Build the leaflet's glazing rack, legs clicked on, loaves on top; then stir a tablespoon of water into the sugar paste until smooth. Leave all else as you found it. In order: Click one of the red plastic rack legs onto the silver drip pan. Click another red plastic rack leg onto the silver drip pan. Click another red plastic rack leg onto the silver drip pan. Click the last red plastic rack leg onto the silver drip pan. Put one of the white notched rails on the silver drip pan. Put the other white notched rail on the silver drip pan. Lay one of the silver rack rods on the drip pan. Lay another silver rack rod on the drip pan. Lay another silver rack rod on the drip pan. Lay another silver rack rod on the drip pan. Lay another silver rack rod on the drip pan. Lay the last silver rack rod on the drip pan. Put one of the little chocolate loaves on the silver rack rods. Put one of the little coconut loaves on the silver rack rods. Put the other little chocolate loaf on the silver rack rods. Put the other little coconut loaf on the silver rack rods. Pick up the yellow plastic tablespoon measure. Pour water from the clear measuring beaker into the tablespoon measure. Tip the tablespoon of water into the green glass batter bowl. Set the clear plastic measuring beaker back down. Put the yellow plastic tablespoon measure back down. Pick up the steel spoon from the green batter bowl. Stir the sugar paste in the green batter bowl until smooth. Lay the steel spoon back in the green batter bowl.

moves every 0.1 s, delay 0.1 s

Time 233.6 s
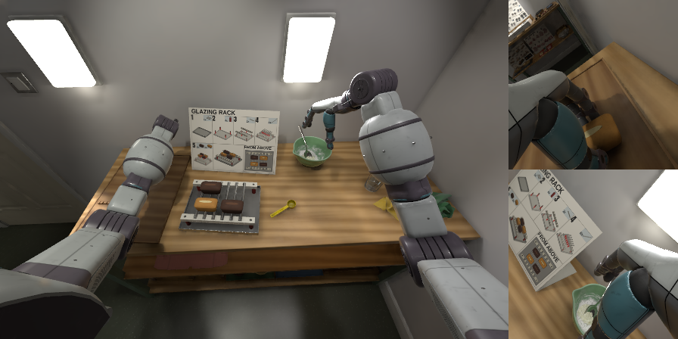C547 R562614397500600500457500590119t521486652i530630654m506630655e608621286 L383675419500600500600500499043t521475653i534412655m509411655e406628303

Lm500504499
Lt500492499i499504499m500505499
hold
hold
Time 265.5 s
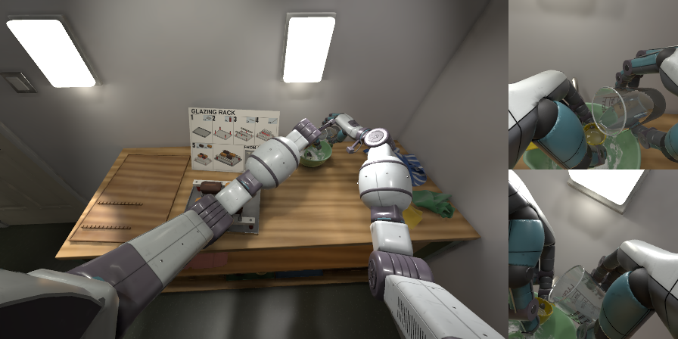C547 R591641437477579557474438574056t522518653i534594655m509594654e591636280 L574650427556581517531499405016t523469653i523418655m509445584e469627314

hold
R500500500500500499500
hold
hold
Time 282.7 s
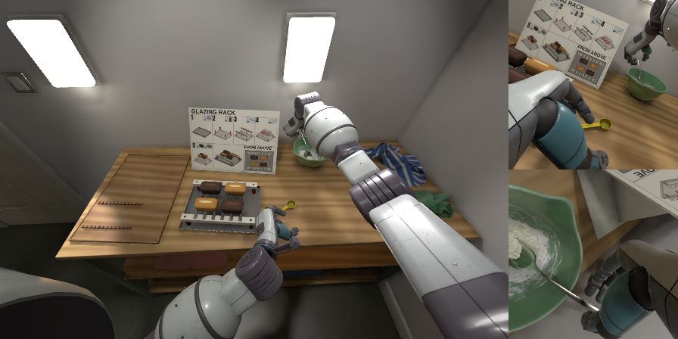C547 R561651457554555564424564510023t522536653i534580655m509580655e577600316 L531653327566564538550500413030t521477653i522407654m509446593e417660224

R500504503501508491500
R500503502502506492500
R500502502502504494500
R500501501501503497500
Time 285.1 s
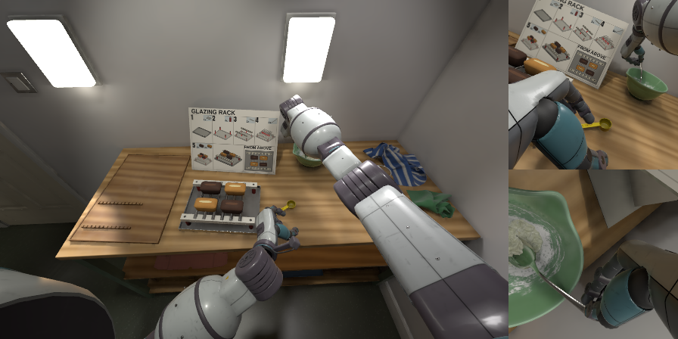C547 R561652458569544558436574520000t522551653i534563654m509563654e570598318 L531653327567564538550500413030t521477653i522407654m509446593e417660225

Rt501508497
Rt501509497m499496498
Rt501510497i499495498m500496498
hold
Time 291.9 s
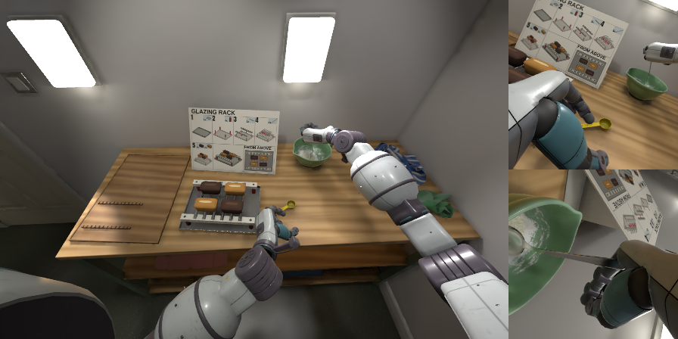C547 R569635439516519597403522511000t523555651i535563654m511563653e618623277 L531653327567564538550500413030t521477653i522407654m509446593e416660225

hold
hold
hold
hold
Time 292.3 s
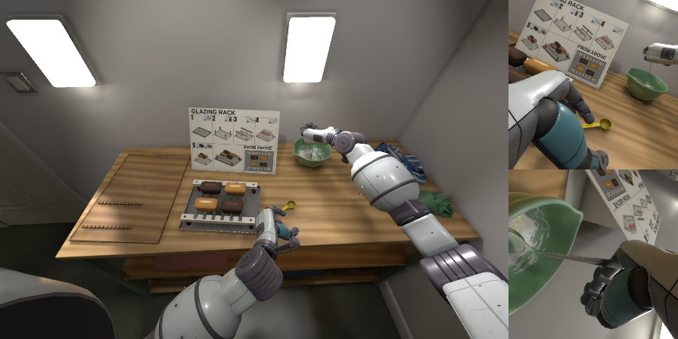C547 R569635439515518597403522511000t523555651i535563654m511563653e619622276 L531653327567564538550500413030t521477653i522407654m509446593e417660224

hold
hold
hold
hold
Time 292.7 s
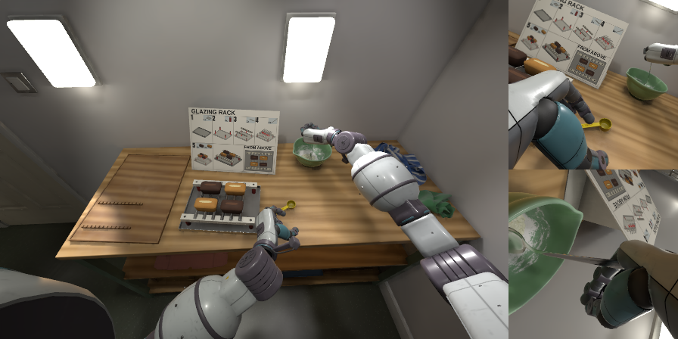C547 R569635439515518597403522511000t523555651i535563654m511563653e619622277 L531653327567564538550500413030t521477653i522407654m509446593e417660225

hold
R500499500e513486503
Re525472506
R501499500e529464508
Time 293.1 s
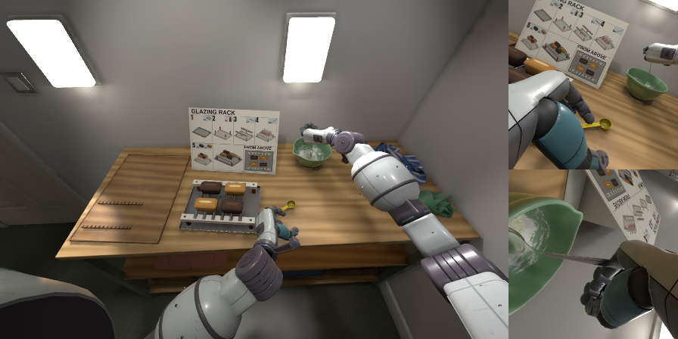C547 R569635439515517597403522511000t523555651i535563654m511563653e624617278 L531653327567564538550500413030t521477653i522407654m509446593e417660225

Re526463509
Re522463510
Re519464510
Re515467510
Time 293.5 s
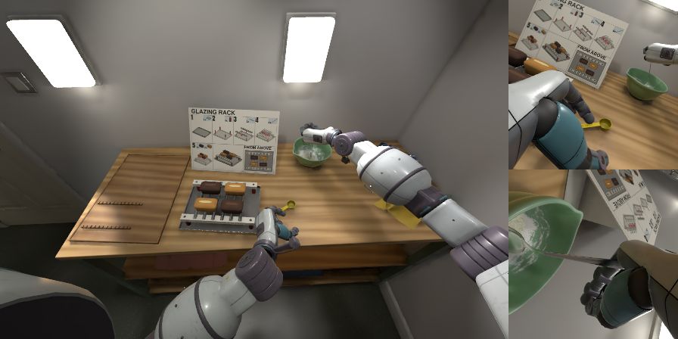C547 R569635439515517597403522511000t523555651i535563654m511563653e632603282 L531653327567564538550500413030t521477653i522407654m509446593e417660225

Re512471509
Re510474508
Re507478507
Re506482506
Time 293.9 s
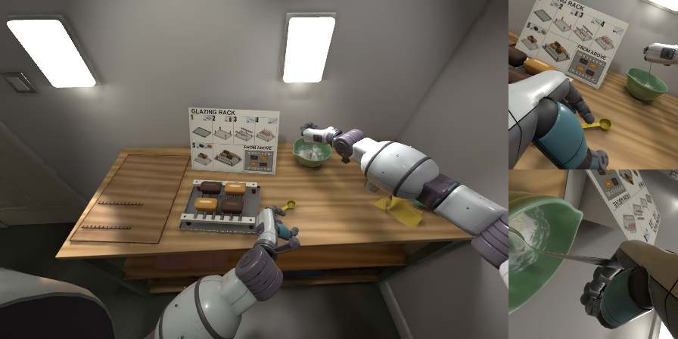C547 R569635439515517597403522511000t523555651i535563654m511563653e636594285 L531653327566564538550500413030t521477653i522407654m509446593e417660224

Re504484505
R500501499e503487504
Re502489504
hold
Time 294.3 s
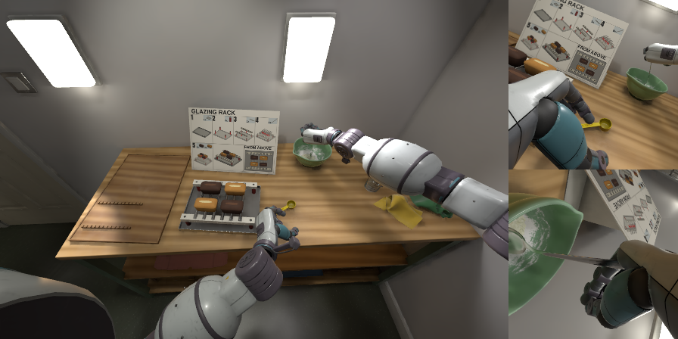C547 R569635439515517597403522511000t523555651i535563654m511563653e637589286 L531653327567564538550500413030t521477653i522407654m509446593e417660225

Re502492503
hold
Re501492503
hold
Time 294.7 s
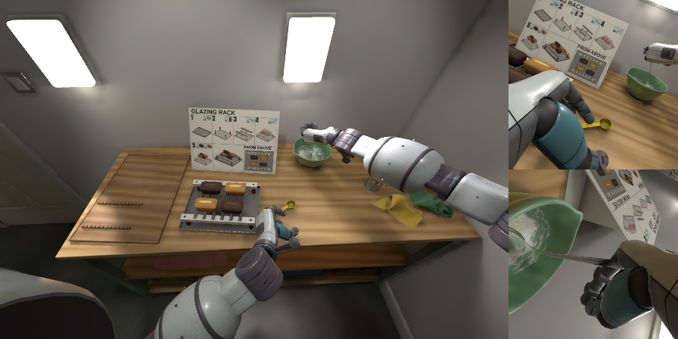C547 R569635438515518597403522511000t523555651i535563654m511563653e637587287 L531653327567564538550500413030t521477653i522407654m509446593e417660225

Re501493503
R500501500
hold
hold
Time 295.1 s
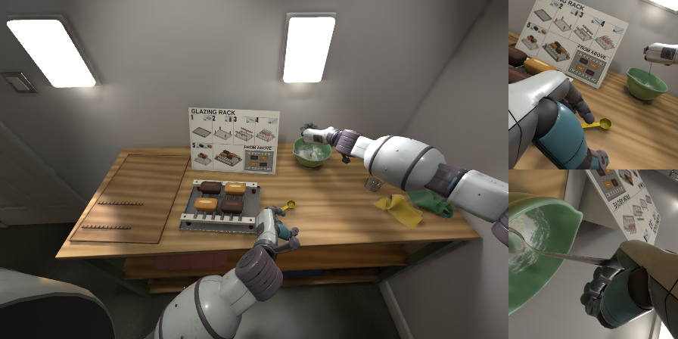C547 R569635438515518597403522511000t523555651i535563654m511563653e638585288 L531653327567564538550500413030t521477653i522407654m509446593e417660224

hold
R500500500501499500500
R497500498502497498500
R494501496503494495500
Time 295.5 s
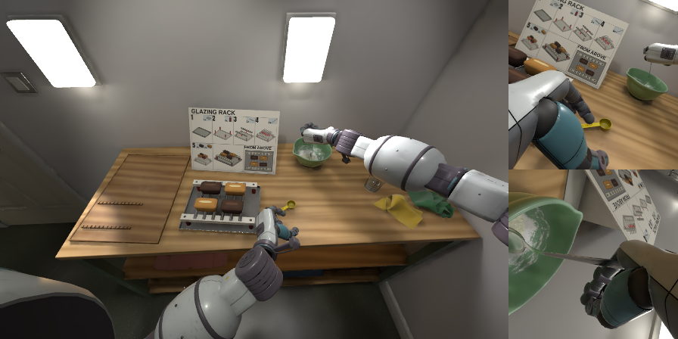C547 R569635438514517598403522510000t523555651i535563654m511563653e638585288 L531653327567564538550500413030t521477653i522407654m509446593e417660225

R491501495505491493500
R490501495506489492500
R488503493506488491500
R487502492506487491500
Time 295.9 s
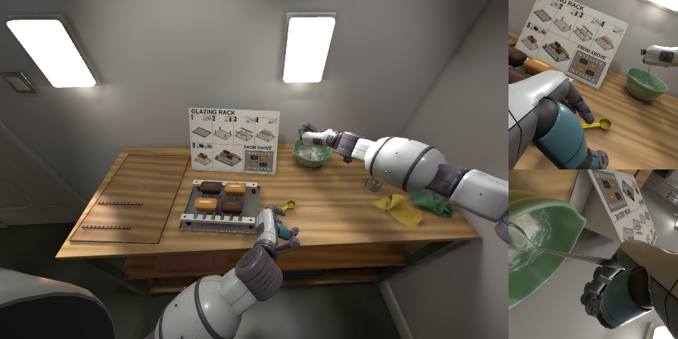C547 R565635437504510599405530501000t523555651i535563654m511563653e638583288 L531653327567564538550500413030t521477653i522407654m509446593e417660225

R485505491507486490500e499497502
R485505492508486489500e498499503
R484507490508485489500e498498504
R484506489508485488500e498495504
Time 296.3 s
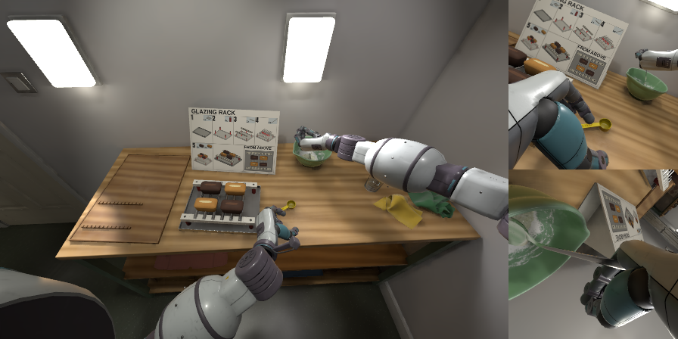C547 R558637433483499599413546485000t523555651i535563654m511563653e638581289 L531653327566564538550500413030t521477653i522407654m509446593e417660224

R485508488508484488500e497495504
R485509488508484488500e497496505
R486512488507484488500
R487511489508484488500
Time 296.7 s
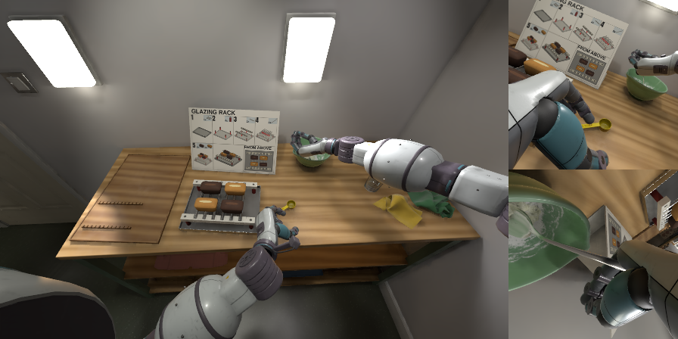C547 R550640427461493592427563474000t523555651i535563654m511563653e637580291 L531653327566564538550500413030t521477653i522407654m509446593e417660225

R489508491508485489500
R489512490507485489500
R489513490507486489500
R491512490507487490500
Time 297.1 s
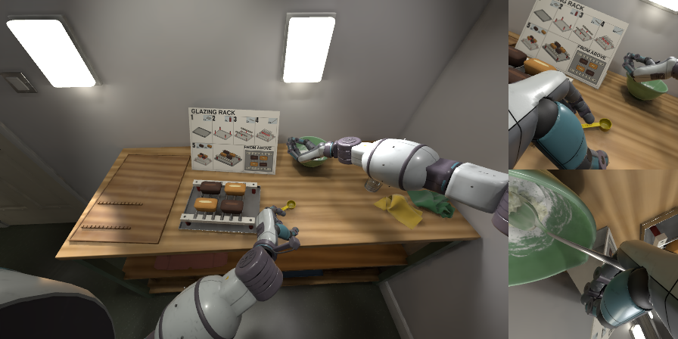C547 R545644422440491579445577467000t523555651i535563654m511563653e635579294 L531653327566564538550500413030t521477653i522407654m509446593e417660224

R492510491506488491500
R493508493505489492500
R494507495505490492500
R496507495504492493500
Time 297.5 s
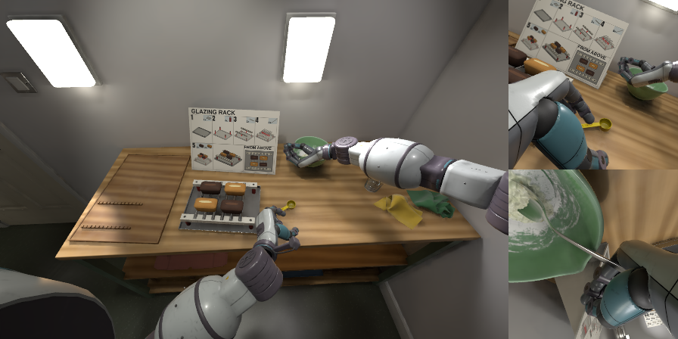C547 R541649418427493568461586467000t523555651i535563654m511563653e632578296 L531653327566564538550500413030t521477653i522407654m509446593e417660225

R497504496502495496500
hold
hold
hold
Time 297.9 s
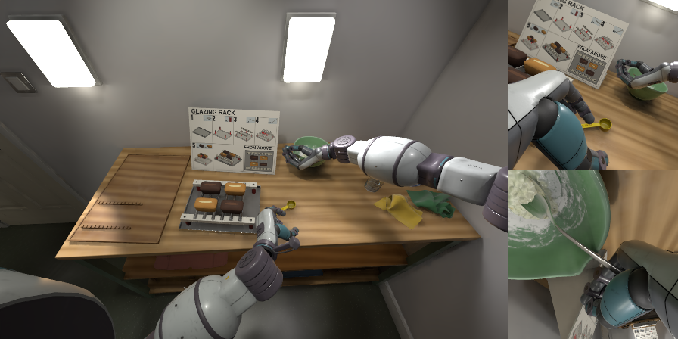C547 R540650416422494563467588467000t523555651i535563654m511563653e632578297 L531653327567564538550500413030t521477653i522407654m509446593e417660224

hold
hold
Rt502524489i495488494m497489494
Rt500508496i498499498m498499497
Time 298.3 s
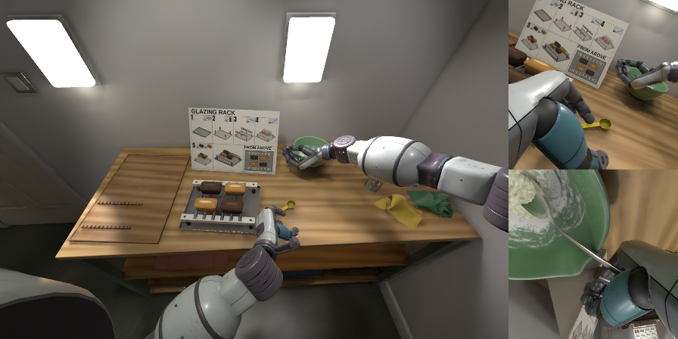C547 R540650416422494563467588467000t523555651i535563654m511563653e632578297 L531653327567564538550500413030t521477653i522407654m509446593e417660224

Rt499488501i500513501m499512500
Rt499481502i502515500m500515501
Rt499481503i501512501m501514503
Ri499507500m499508502
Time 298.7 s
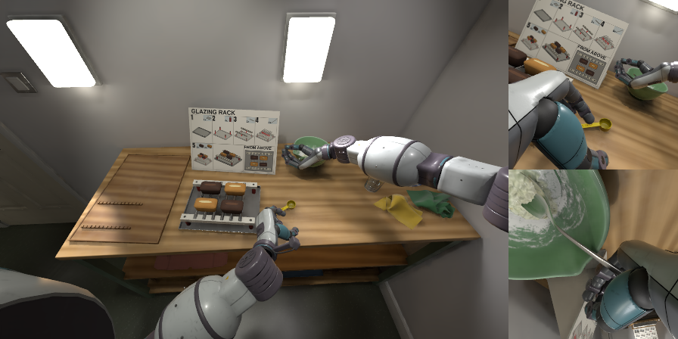C547 R540650416422494563467588467005t522547651i534573654m510572653e632578297 L531653327567564538550500413030t521477653i522407654m509446593e417660224

hold
hold
hold
hold
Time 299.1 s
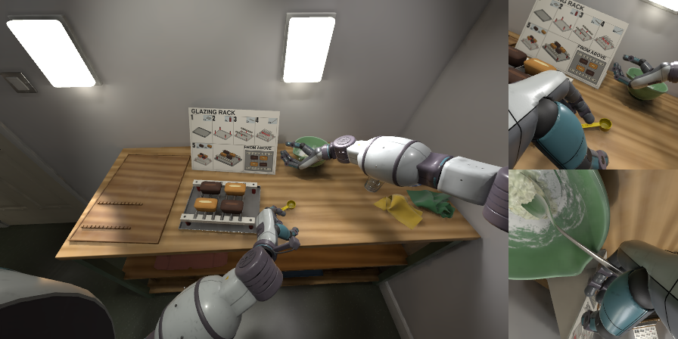C547 R540650416422494563467588467023t521536653i533580654m509580655e632578297 L531653327567564538550500413030t521477653i522407654m509446593e417660224

R503501499
R509502496499500499500
R515504492498499498500
R517504489497499497500
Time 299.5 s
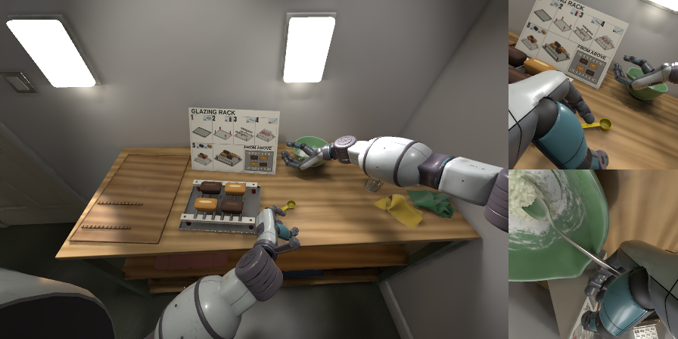C547 R541651416422495563467588466023t521536653i533580654m509580655e633577296 L531653327567564538550500413030t521477653i522407654m509446593e417660224

R517504488496499497500
R515503487496500497500
R514503487496500497500
R515502486496499497500
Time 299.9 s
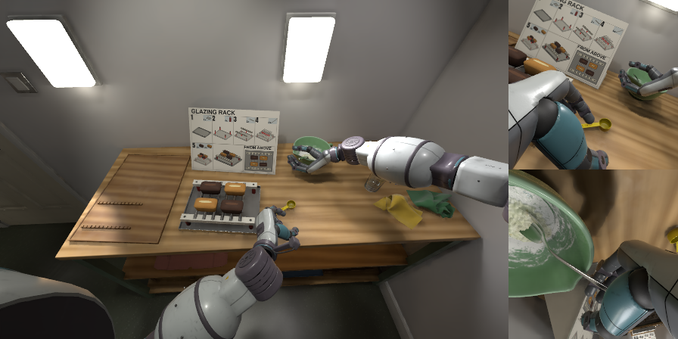C547 R549653410422502562472588461023t521536653i533580654m509580655e638573293 L531653327567564538550500413030t521477653i522407654m509446593e417660224

R516500488496499497500e508485495
R515500488e508488494
R512500491499499499500e507493494
R508502493
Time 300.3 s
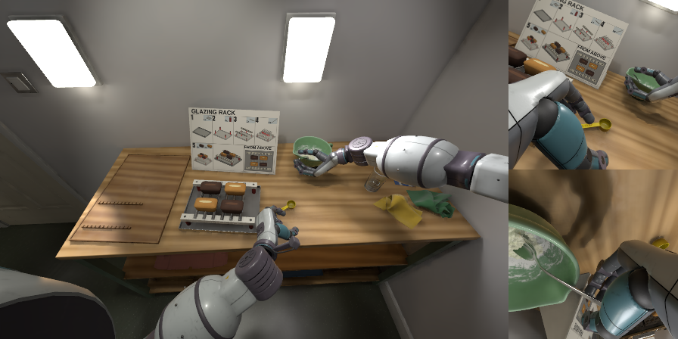C547 R555653405422507562475587458023t521536653i533580654m509580655e642568290 L531653327567564538550500413030t521477653i522407654m509446593e417660225

R504499497
hold
hold
hold
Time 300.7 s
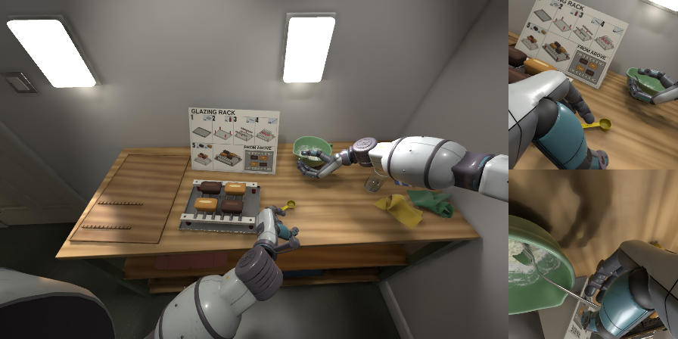C547 R557653404421508561475587457023t521536653i533580654m509580655e643568289 L531653327567564538550500413030t521477653i522407654m509446593e416660225

hold
R499500499t500504500i500497500m500496500
R499499498t500505500i500495500m500494500
Rt500505500
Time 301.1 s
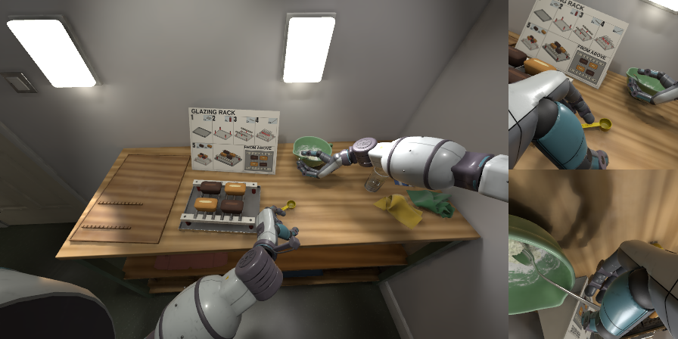C547 R557653404421508561475587457022t521537653i533580654m509579655e643568289 L531653327567564538550500413030t521477653i522407654m509446593e417660225

Rt500505500i500495500m500494500
Rt500504500i500495500m500494500
Rt500504500i500495500m500494500
Rt500504500i500495500m500494500
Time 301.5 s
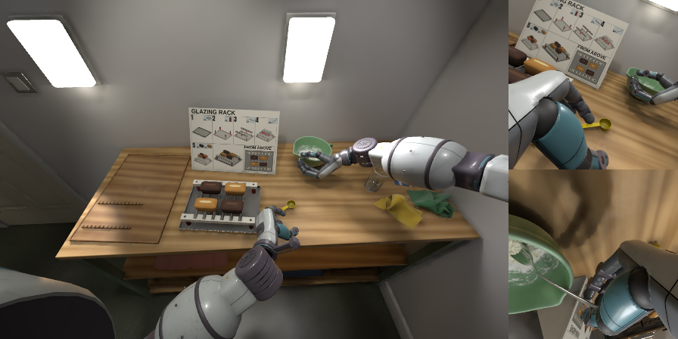C547 R557653403421508561475587457007t522544653i533572655m509570655e643568289 L531653327567564538550500413030t521477653i522407654m509446593e417660225

Rt500504500i500495500m500495499
Rt500504500i500495500
Rt500505498i500497499m500496498
Rt502518493i498493496m499490495
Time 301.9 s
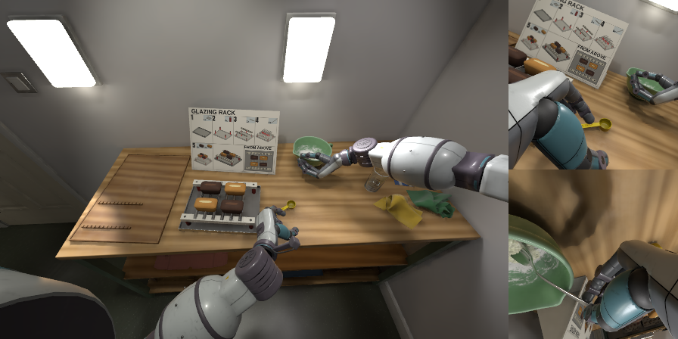C547 R556653403421508561475587457000t522546654i534567655m509567655e643568289 L531653327567564538550500413030t521477653i522407654m509446593e417660225

Rt503530486i497487493m498485491
Rt504533484i497485493m498483490
Rt504532485m498483491
hold
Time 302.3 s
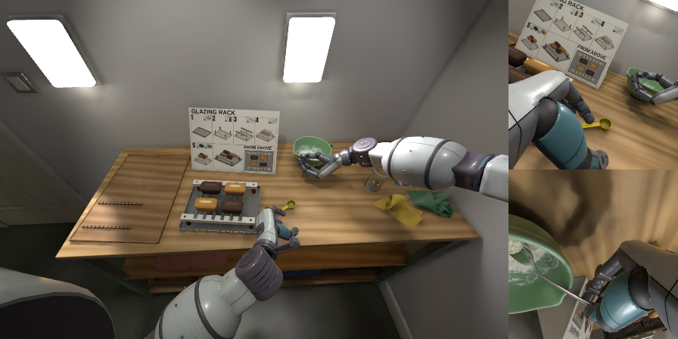C547 R556653403421508561475587457000t521549652i534566653m505566654e643568289 L531653327567564538550500413030t521477653i522407654m509446593e417660225

hold
R498491507495504504500
R497483513491509508500
R497478517489510510500
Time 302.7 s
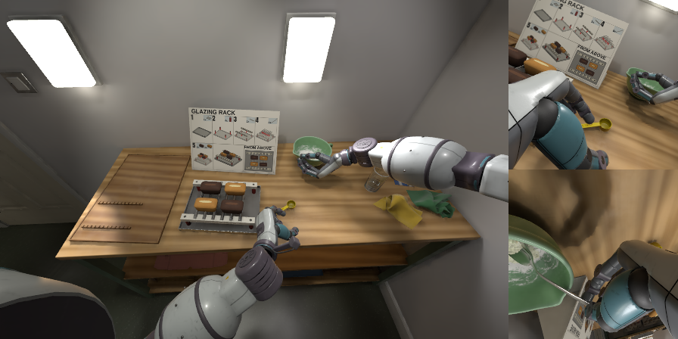C547 R556652404422508562473585456000t522549652i534566654m507566654e643567290 L531653327567564538550500413030t521477653i522407654m509446593e416660225

R500481517489510511500
R502482517490510512500
R504484515490510512500
R506486514491510512500
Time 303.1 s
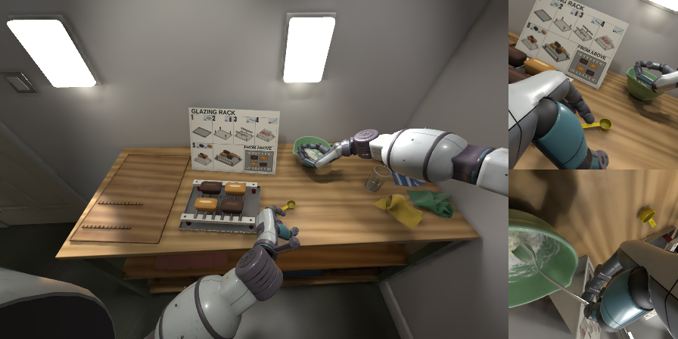C547 R556643412431507572453572449000t522549652i534566654m507565654e641567291 L531653327567564538550500413030t521477653i522407654m509446593e417660225

R507486514492511512500
R508489514492510513500
R510491514493510513500
R511492514493510513500
